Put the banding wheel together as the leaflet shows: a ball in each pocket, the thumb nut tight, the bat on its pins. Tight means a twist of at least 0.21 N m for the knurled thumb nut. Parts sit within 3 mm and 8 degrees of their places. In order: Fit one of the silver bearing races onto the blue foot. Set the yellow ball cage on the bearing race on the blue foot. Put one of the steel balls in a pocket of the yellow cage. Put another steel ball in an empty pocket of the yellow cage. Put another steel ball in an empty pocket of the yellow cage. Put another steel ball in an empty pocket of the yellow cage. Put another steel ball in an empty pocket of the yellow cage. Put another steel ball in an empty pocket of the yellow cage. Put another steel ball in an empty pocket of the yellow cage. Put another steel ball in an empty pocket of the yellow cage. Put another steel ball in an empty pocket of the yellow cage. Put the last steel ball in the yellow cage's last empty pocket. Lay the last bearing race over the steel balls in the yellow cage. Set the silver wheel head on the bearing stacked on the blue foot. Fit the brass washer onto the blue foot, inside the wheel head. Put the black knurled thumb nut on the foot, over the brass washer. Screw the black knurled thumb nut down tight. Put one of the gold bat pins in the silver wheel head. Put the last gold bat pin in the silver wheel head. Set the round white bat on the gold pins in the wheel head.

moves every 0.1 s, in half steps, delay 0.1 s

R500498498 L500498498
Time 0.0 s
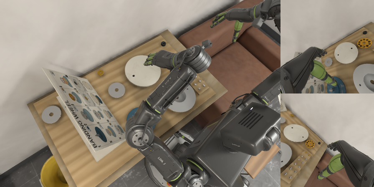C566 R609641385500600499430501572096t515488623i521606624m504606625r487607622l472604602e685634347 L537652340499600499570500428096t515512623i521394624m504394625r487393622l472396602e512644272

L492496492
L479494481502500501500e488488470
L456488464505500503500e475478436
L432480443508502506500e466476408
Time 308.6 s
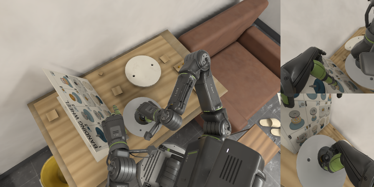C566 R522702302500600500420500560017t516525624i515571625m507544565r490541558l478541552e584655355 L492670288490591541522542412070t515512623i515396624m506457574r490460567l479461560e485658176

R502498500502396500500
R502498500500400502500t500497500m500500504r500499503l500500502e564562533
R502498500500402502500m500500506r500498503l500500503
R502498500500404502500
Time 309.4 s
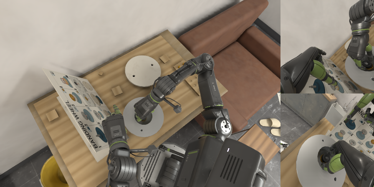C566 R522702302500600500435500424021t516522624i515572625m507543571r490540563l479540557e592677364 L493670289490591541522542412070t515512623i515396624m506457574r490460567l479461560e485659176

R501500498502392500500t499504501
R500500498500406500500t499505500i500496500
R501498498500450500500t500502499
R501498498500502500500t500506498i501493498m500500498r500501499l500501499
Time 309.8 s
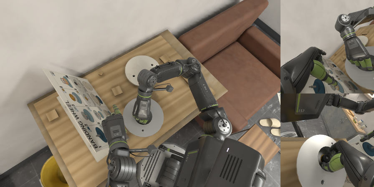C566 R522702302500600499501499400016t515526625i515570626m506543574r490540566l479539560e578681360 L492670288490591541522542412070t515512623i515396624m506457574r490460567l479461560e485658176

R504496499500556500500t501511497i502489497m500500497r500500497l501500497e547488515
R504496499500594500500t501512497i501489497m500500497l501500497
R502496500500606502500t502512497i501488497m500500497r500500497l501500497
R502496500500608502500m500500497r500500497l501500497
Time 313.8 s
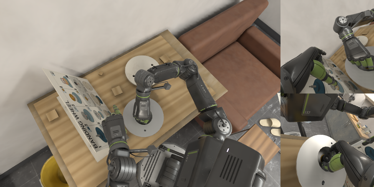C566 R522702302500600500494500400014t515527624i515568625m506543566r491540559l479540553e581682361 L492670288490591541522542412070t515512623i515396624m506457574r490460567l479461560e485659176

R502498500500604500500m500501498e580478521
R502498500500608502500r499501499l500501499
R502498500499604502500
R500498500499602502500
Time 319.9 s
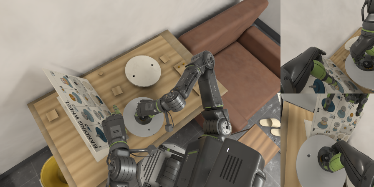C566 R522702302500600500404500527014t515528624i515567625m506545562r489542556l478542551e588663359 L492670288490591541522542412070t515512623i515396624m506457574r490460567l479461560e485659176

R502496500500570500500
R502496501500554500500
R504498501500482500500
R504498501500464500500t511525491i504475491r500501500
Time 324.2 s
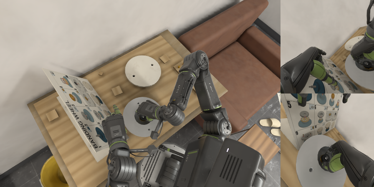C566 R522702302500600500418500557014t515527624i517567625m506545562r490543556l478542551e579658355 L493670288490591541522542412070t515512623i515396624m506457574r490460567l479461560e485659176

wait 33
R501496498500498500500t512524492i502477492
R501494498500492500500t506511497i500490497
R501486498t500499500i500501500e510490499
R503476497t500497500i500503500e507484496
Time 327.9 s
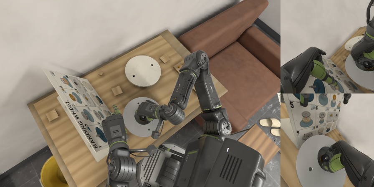C566 R522700302500600499416500554016t515526624i517569625m506545562r490543556l478542551e581658355 L493670289490591541522542412070t515512623i515396624m506457574r490460567l479461560e485659176

R503462497t500496500i500504500
R502456500502498500500t500496500
R505452511502490500500t500496500i499501500m500499505r500498503l501498503
R512452522500484500500i499500500m500499506r500499503l500499503
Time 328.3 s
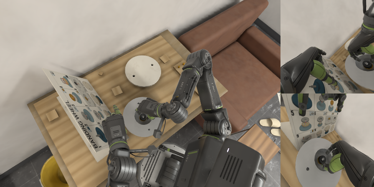C566 R523692303500600500414500551021t515522624i516572625m506544563r490542557l478542552e583655355 L492670288490591541522542412070t515512623i515396624m506457574r490460567l479461560e485659176

R519462534500482500500i499501500m500501507r500498507l501498505
R521472540500480500500m500500506r500500504l500499503
R517482535500484500500m500499505r500500504l500500503
R513490526500488500500m500499504r500500502l500500502
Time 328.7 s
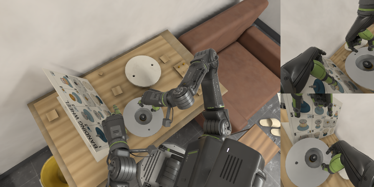C566 R526686311500600500408500539023t515521624i516573625m506544572r490541563l478540557e594659359 L493670289490591541522542412070t515512623i515396624m506457574r490460567l479461560e485659176

R505494513r500500502
Rr500500502
Rl501500501
R501498498r500499501
hold
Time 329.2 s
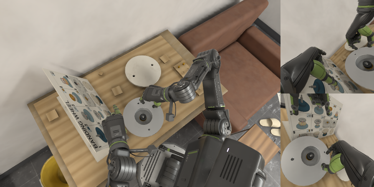C566 R527685313500600500407500536023t515521624i516573625m506543574r490540566l479540559e596661360 L493670289490591541522542412070t515512623i515396624m506457574r490460567l479461560e485659176

Rl500499501
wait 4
L499498496
L496498493 B499499498
L491498488500498500500 B498497495
L489498482500496500500 B497495493
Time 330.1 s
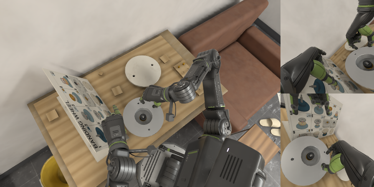C566 R527685313500600500407500537023t515521624i516573625m506543574r490540566l478539560e598661361 L492670288490591541522542412070t515512623i515396624m506457574r490460567l479461560e485659176

L486496479500496500500 B496494491
L481498476500496500500 B496494488
L476498469500494500500 B495493486
L470498464500494500500 B494491485
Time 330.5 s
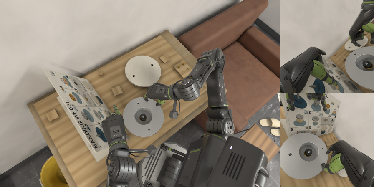C566 R533685316500600500408500540023t515521624i516573625m506543574r490540566l478539560e605661362 L493670288490591541522542412070t515512623i515396624m506457574r490460567l479461560e486661176

L470498462500492500500 B493490483
L469498460500492500500 B493489481
L466498457500492500500 B492488480
L461498454500492500500e509510456 B492488480
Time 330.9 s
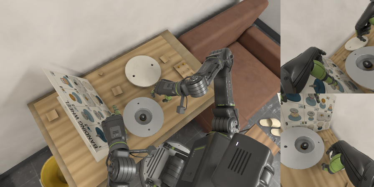C566 R542685322500600500411500545023t515521624i516573625m506543574r490540566l478539560e617661364 L492670288490591541523542412070t515512623i515396624m506457574r490460567l479461560e489664177

L461498452500492502500e511508456 B491488478
L460498450500492502500 B491487477
L460498448498490500500 B491487477
L458498451498490500500 B491487477
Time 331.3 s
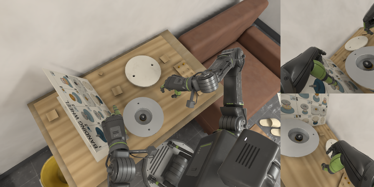C566 R554685328500600500414500551023t515521624i516573625m506543574r490540566l478539560e632661365 L493670288490590541522543412070t515512623i515396624m506457574r490460567l479461560e493667177

L458498451500490500500 B491486477
L460498450500490500500 B491486478
L461498452500492500500 B491487478
L461498454500492500500 B491488478
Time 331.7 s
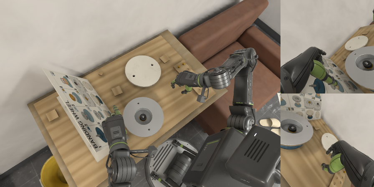C566 R568685334500600500418500557023t515521624i516573625m506543574r490540566l478539560e648661365 L493670288489591541523542412070t515512623i515396624m506457574r490460567l479461560e497671179

L464498456500492500500 B492489480
L464498458500492500500 B493489481
L467498461500492500500e513504470 B493490482
L471498466500494500500 B494490483
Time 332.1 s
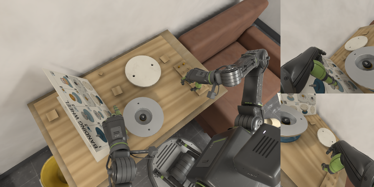C566 R579685338500600500421500562023t515521624i516573625m506543574r490540566l478539560e661661364 L493670288490590541523543412070t515512623i515396624m506457574r490460567l479461560e502673180

L476498469500494500500 B494491486
L479500474 B495493488
L482498478498496500500 B496494490
L483498482500496500500 B497495491
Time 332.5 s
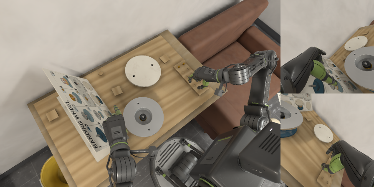C566 R588685341500600500424500565023t515521624i516573625m506543574r490540566l478539560e670661363 L494670288490591541522542412070t515512623i515396624m506457574r490460567l479461560e505675182

L486498487 B498497494
L494498493500498500500 B499498496
hold
hold
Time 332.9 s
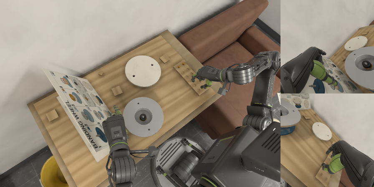C566 R591685342500600500425500566023t515521624i516573625m506543574r490540566l478539560e672661363 L493670288490591541522543412070t515512623i515396624m506457574r490460567l479461560e505675182

L502500500
hold
hold
hold
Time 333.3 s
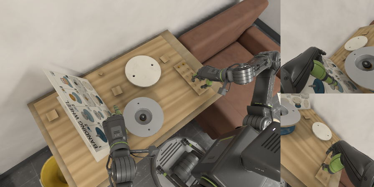C566 R591685342500600500425500566023t515521624i516573625m506543574r490540566l478539560e672661363 L493670288490591541522542412070t515512623i515396624m506457574r490460567l479461560e505676182

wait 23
R499504513t500504500i499496500
R497514528500498502500
R495528553503496503500i500495500
R491538577503494503500t500499501i500499500
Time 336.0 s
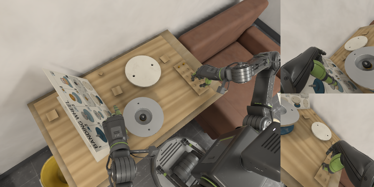C566 R590688346499600500424499565018t515524624i515570625m506543574r490540566l478539560e675665364 L493670288490591541522542412070t515512623i515396624m506457574r490460567l479461560e505676182

R489546594503494505500t501506499i501493498m500500499r500500499l500500499
R487554602505492505500t500502500i500499500m499500500r500500501l501500500
R488556604505492505500t501507499i501492499m500500499r500500499l501500499
R487554602506492507500t500498501i500503501m500500501r500500501l501500500
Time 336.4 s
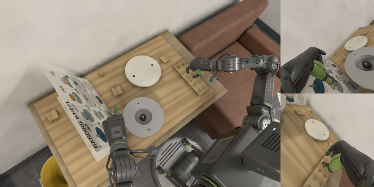C566 R587699367496600503421495561013t515527624i515566625m506543574r490540566l479539559e681675365 L493670288490591541522542412070t515512623i515396624m506457574r490460567l479461560e505676182

R488550596506494507500t501508498i501493498m500500499r500500499l500500499e514524498
R489542584505494505500t499498501i499504501m500500501r500500501l500500501
R492530558
R496522532501498504500t499495501
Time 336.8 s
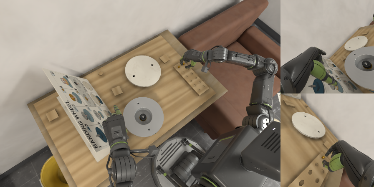C566 R584709387493600505418491557009t515530624i516564625m506543574r490540566l479539559e682680365 L493670288490591541522542412070t515512623i515396624m506457574r490460567l479461560e505676182

R499510513
hold
hold
hold
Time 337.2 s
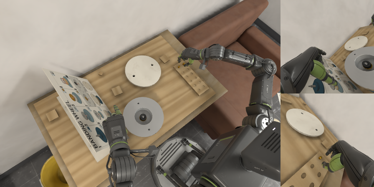C566 R584712389491599505418490556014t515526624i515567626m506543574r490540566l479539560e683681365 L493670288490591541522542412070t515512623i515396624m506457574r490460567l479461560e505676182

R500498498
Rt500499500i500502500
Rt500491502i500512502m499500509
Rt500477502i503523502m498513533
Rt500469500i506530499m499541547
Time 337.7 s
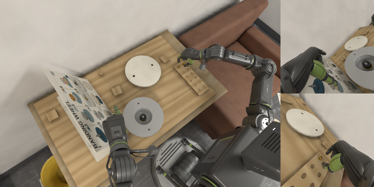C566 R584712389491599505418490556031t515516626i516580628m506544588r490540566l479539560e683681365 L493670288490591541522542412070t515512623i515396624m506457574r490460567l479461560e505676182

Rt501474497i506524497m500555538
Rt501483497i506515497m502544516
Rt500492498i503507498m502526502
Rm501512499
